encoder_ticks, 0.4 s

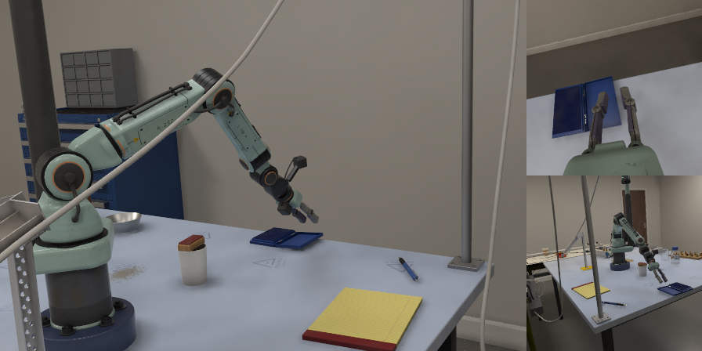R joints -17 63 28 85 10 -13 151, 482 345 822, 57 48 -67, 70 -71 9, 22. Camera 141 -987 1211, 18 96 -20, 98 -19 -6
1854,2767,2366,3020,2163,1895,3761,22

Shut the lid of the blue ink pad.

1834,2861,2346,2936,2133,1884,3736,22
